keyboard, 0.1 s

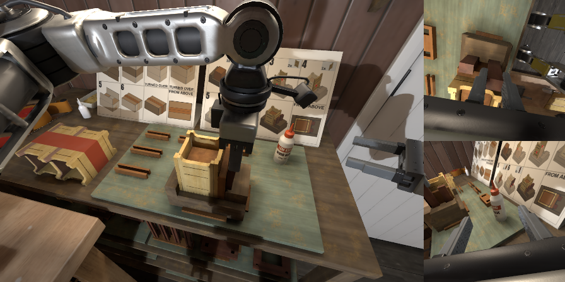R 321 286 284, -76 20 61, 62 0 78, 75. L 46 254 232, 0 100 0, -24 0 -97, 23. Base. Head 14 42. Camera 431, 0 67 74, 100 0 0

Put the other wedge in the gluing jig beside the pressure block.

L> a1 f5 x23
